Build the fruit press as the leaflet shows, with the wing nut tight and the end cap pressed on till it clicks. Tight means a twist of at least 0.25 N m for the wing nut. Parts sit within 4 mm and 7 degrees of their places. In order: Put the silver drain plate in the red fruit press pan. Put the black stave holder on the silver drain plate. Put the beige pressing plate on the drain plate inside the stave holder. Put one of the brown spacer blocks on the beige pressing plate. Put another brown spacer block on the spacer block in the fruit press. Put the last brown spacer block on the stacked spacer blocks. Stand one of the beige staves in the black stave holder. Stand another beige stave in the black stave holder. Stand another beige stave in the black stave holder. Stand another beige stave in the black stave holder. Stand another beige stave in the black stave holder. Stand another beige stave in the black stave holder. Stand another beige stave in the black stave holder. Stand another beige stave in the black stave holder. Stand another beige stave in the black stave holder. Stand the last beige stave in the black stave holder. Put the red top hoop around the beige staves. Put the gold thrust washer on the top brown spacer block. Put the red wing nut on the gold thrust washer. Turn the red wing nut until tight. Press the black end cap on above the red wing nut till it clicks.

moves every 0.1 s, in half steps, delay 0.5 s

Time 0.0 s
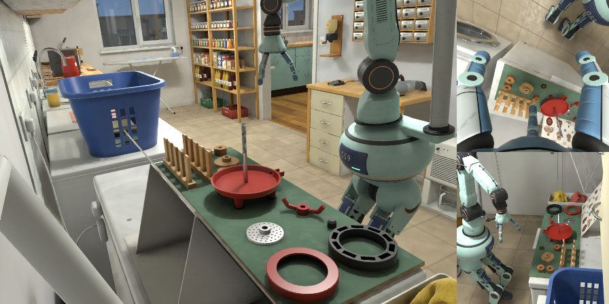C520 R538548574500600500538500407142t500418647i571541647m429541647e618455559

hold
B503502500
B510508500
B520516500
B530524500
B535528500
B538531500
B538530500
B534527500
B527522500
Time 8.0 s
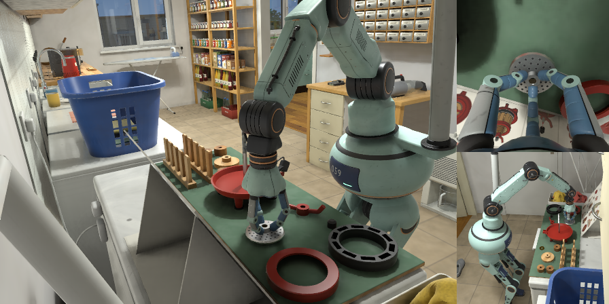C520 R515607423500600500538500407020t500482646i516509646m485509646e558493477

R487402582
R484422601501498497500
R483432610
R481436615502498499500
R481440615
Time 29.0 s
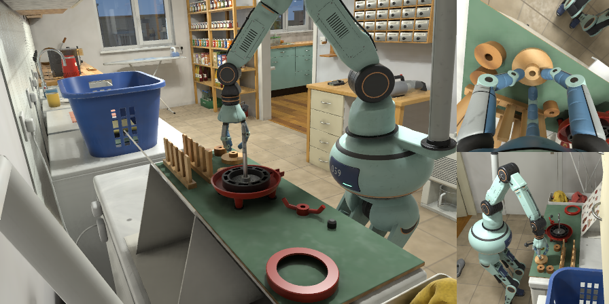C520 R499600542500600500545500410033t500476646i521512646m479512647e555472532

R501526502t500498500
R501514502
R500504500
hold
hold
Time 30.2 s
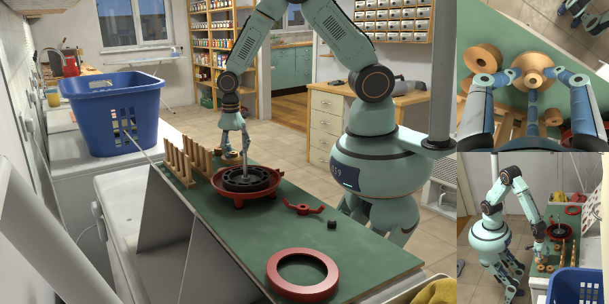C520 R498607542500600500545500410043t500471646i525515647m474515647e551476533

Rt500504500i500500499m501500500
Rt500502499i496498498m504498498
Rt500505498i491495496m508495496
Rt500508496i487492494m512493494
Ri488493495
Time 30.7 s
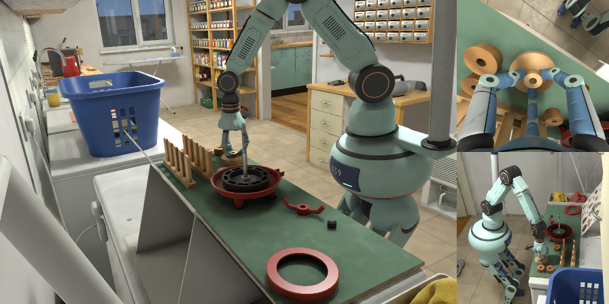C520 R498607542500600500545500410029t500477646i520511647m480511647e551476533

Ri489494495
hold
hold
hold
R500472500
R501440497
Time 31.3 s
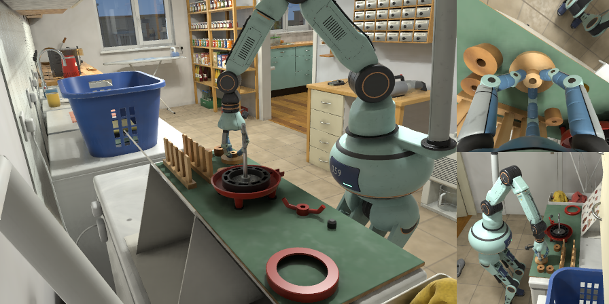C520 R498607542500600500545500410026t500479646i518510646m482510646e551476533

R502410488
R502392473
R506388450499498498500
R510400427
R511418408i490493495
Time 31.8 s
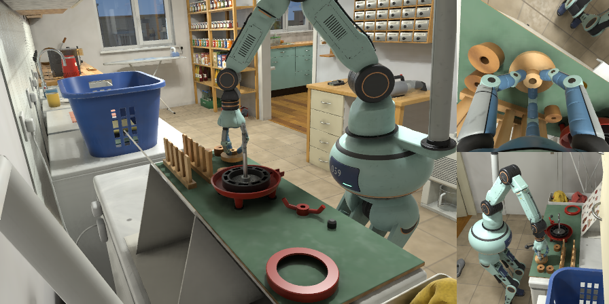C520 R498603542500600500545500410026t500479646i518511646m482510646e553474532

R510428393500498500500
R513436390
R513438390497498499500
R513440390
R511440392497498499500
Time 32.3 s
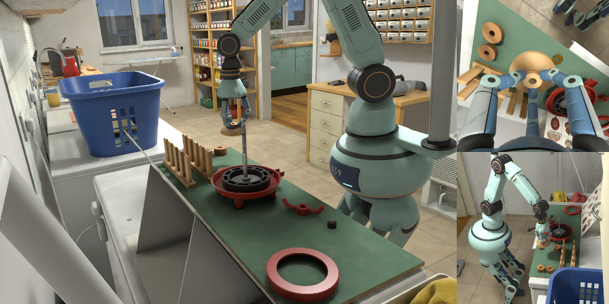C520 R500575529500600500545500411026t500479646i518511646m482510646e570464528

R513438390
R514440394499498498500
R513462407
R509490425m510493495
R504516455
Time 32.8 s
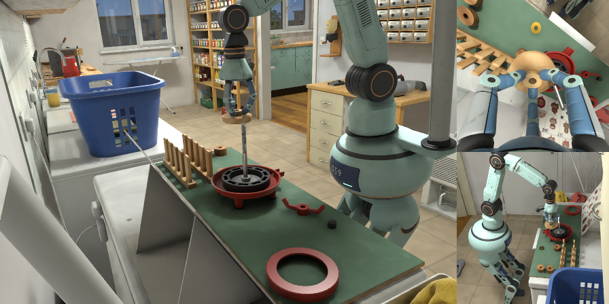C520 R503558499499600500547501412026t500479646i518510646m482510646e580460522

R502530482
R500524496
hold
hold
hold
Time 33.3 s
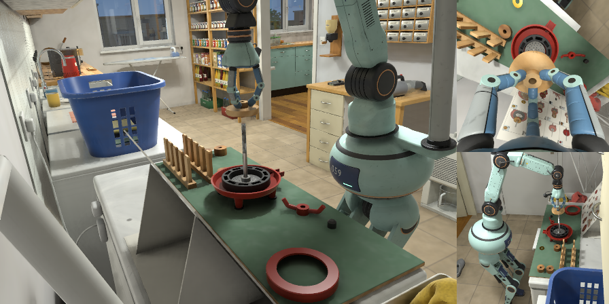C520 R506548475500600501548501412026t500479646i518510646m482510646e580461516

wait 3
R499502498
R500506496
R500508496503500501500i491493495m509492495
R501510497
R500512500
R500510500
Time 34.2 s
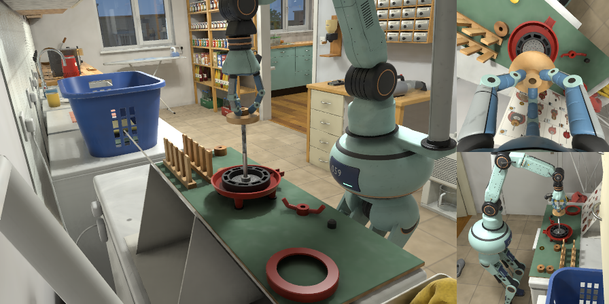C520 R506552474500600500548500412026t500479646i518510646m482510646e578462515

R500508500
R500504500
hold
hold
R501516502494500496500t500509496i492493496m510494495
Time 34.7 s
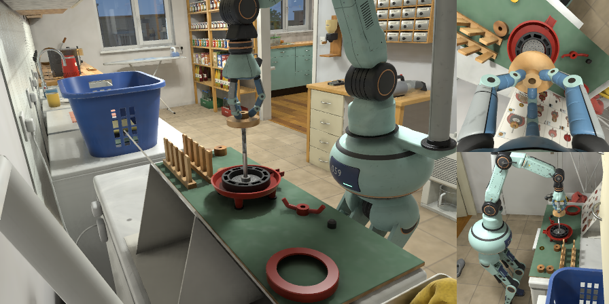C520 R507554473500600501548501412026t500478646i517510646m482509646e577462514

R501534502486500492500
R498542505476500488500
R498540507467498483500
R498540507464498480500
R498544505462500479500
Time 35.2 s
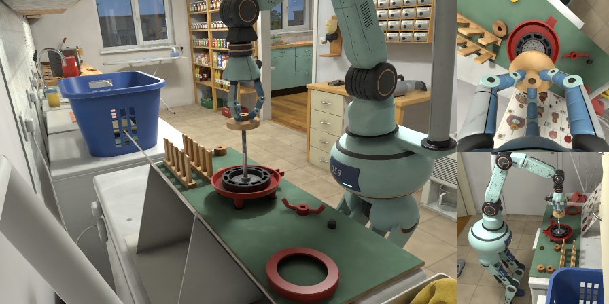C520 R506556473500600501548501412026t500478646i517510646m482509646e577462514

R498544505464500480500
R498548505467500483500m509491495
R497554503479500489500t500506498i492496496m508495496
R498558501t500506498i492497496
R499556498
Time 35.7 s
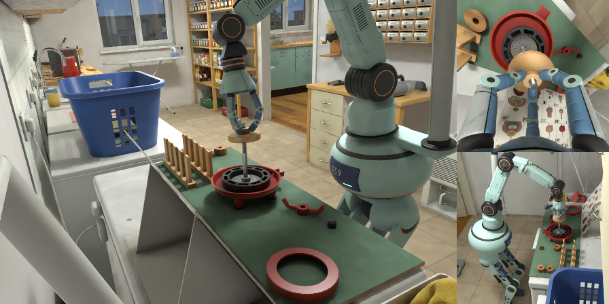C520 R507566474513597478547474415026t500479645i518510646m482510646e570465516

R499554498
R499544498
R499532498
R499516498
hold
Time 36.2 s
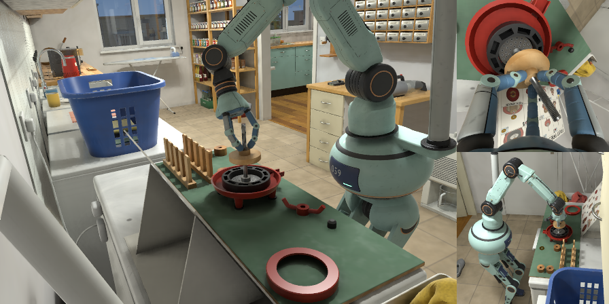C520 R506579474524587457542451424020t500480645i515508645m484508645e558472517

hold
hold
Rt500504498i494497497m506497497
Rt500495501i504503500m497502500
Rt500486501i514509501m486508501
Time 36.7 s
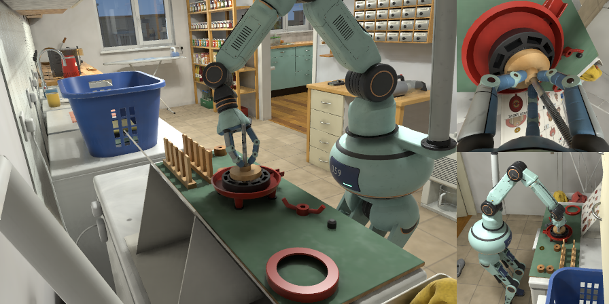C520 R506590474524587457542451424021t500480645i515508645m484508645e553476516

Rt500483502i517511502m483510502
Rt500486501i514508502
Rt500489501
Rt500490501i503502500m497502500
Rt500490502
Rt500489502
Rt500489502
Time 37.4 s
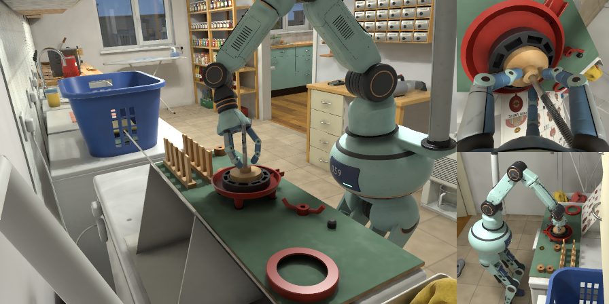C520 R506590474524587457542451424043t500470646i525515646m475514646e553476516

R499490503t500489502
R497466508502500499500t500489502
R483464534510498505500t500493501
R466488573525492514500t500503500
R453514598537486522500t500507499
R447526605543482528500
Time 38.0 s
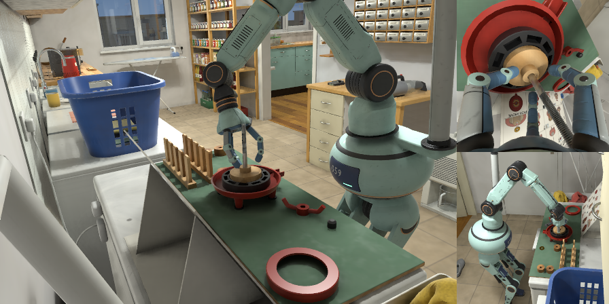C520 R506589474524587457542451424057t500465645i533519647m467519647e553476516

R456540590541484529500
R471558563534488525500
R482562535524490518500
R492552514
R497532503
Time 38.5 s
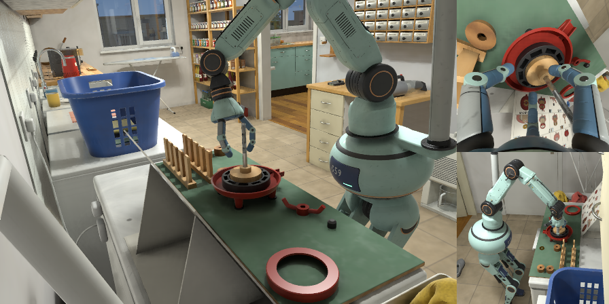C520 R499585489517595473550468420062t500458647i533519647m467519647e556473518

R501516502503500503500
hold
R500500500500500500500
hold
hold
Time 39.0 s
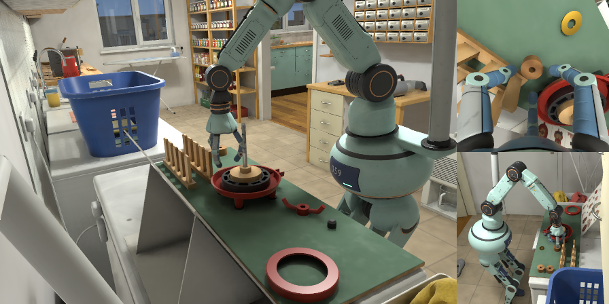C520 R491599505501600499562499422060t500462646i533519647m467519647e552476517

hold
R499514498
R499528498
R499532498
R500526500
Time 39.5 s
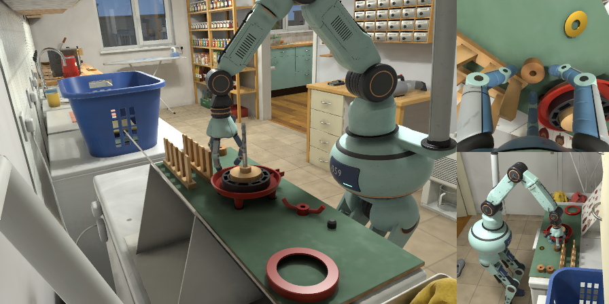C520 R491601505500600500562500422060t500462646i533519647m467519647e551477517

R500514500
hold
hold
Rt500505500i496497500m505497500
hold
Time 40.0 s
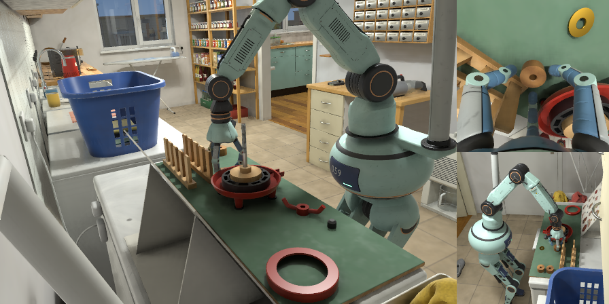C520 R491606505500600500562500422060t500462646i533519647m467519647e549479516

Rt500505500i496497500m505497500
Rt500505500i496497500m505497500
R500502500t500505500i496498500m505497500
Rt500505500i496498500m505497500
Rt500499500i499500500m502499500
Rt500504499i494497498m506497498
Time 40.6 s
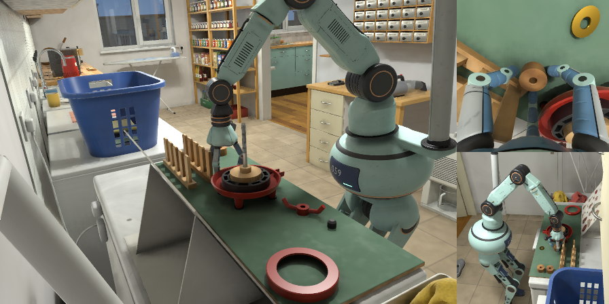C520 R491608505500600500562500422053t500465646i530517647m470517647e548480516

Rt500508497i489494496m511494495
Rt500512496i485491494m515492493
Rm514492494
hold
R500494500
R500468500
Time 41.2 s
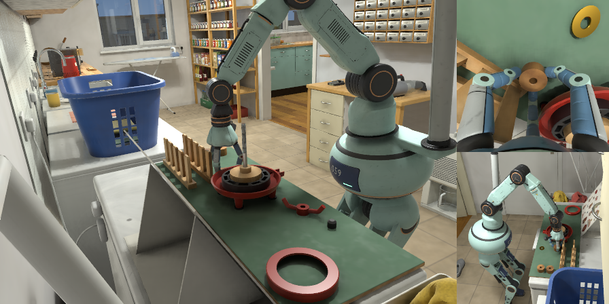C520 R491608505500600500562500422043t500470647i526515647m475514647e548480516

R501438502
R500406500
R500382496
R509374484
R517376467
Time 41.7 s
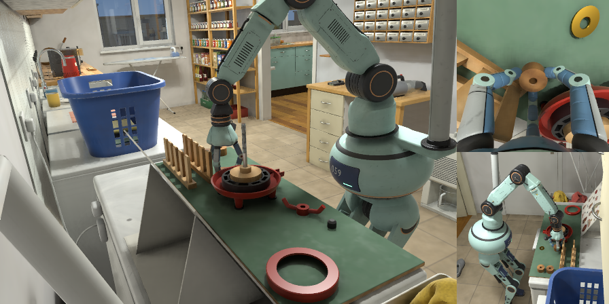C520 R491607505500600500562500422041t500470646i526515646m476513646e548480516

R529384443
R538394427
R546404413
R546422409
R542444415
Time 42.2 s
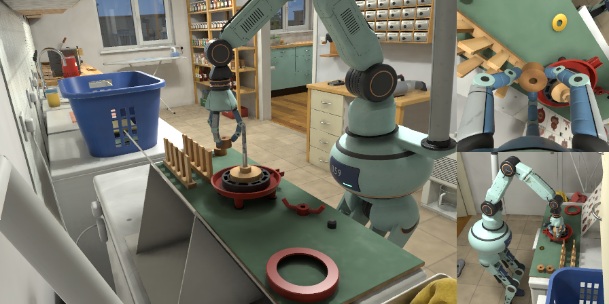C520 R492577502500600500562500422041t500470646i525515646m476513646e562469519

R535470430i487491494m513492495
R521502460
R507524484
R501522497
hold
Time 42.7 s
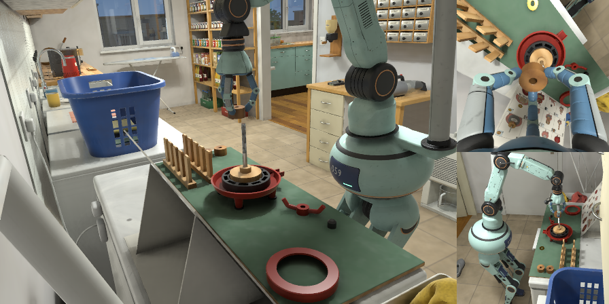C520 R503551481499600500562501422041t500470646i525515646m476514646e577462517

hold
hold
hold
hold
hold
